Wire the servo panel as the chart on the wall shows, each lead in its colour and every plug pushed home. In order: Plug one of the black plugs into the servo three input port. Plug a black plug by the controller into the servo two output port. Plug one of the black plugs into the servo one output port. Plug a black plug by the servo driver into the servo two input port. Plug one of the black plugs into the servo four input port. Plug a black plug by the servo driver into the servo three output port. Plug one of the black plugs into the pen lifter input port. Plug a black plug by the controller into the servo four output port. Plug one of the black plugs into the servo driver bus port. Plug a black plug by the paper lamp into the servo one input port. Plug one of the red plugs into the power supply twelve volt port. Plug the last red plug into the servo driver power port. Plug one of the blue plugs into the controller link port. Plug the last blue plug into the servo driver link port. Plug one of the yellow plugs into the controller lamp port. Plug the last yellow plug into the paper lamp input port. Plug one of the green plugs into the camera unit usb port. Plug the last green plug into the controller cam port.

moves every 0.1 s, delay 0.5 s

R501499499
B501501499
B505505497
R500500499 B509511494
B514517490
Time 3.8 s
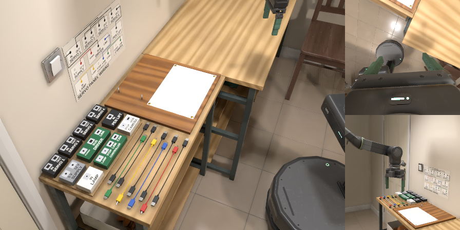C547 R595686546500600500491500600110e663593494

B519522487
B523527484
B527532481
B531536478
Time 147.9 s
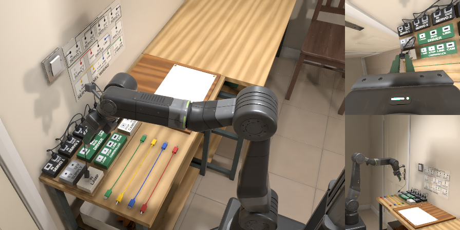C547 R434716426447585494545534583014e550650393

R491536529512499502500
R492534527510499502500
R494527521507499501500
R496519514504500501500
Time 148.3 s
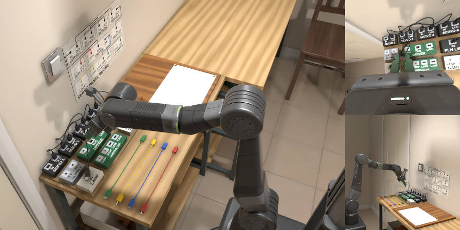C547 R430729442444582511542516589014e543652396

R499509507
R501503502501500500500
hold
hold
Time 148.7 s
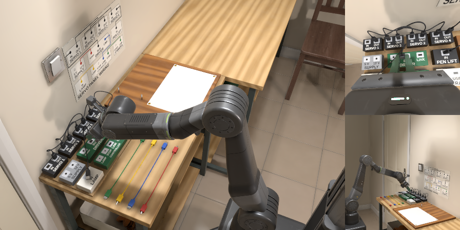C547 R426745455442578524539502592014e531656401

hold
R500500499
R500501499
R501503499
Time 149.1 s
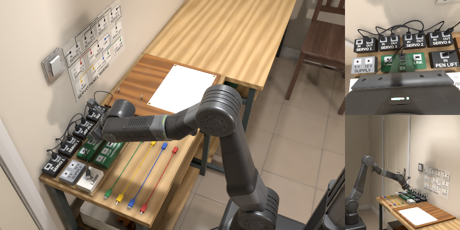C547 R426748457442577525539500592014e530657402

R501504499
R501504500
R501504500
R501505500
R501506499
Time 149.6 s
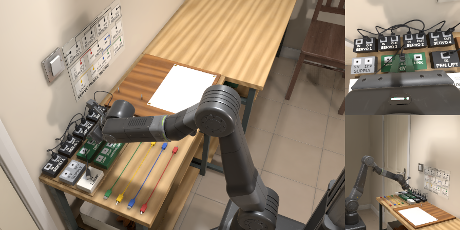C547 R425749457442577525539500592014e529657402

R501508499
R501508500
R501509500
R501511500
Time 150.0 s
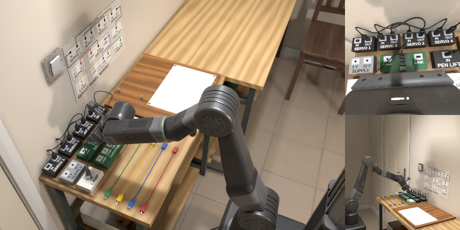C547 R425750457441577525539500592014e528657402

R501513500
R501511500
R501514500
R501516500
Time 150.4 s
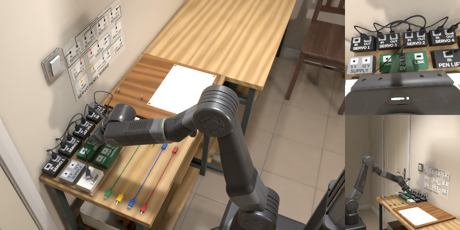C547 R426751457440576526539500592014e528658402

R499501500500500500500
R500501500499500498500
hold
hold
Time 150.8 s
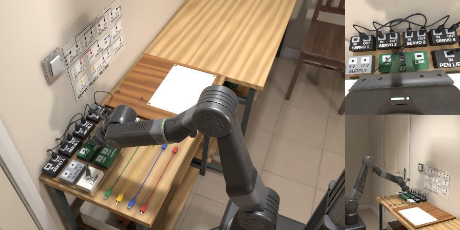C547 R425753457439575526539500592014e527658402

hold
hold
R501499500
hold
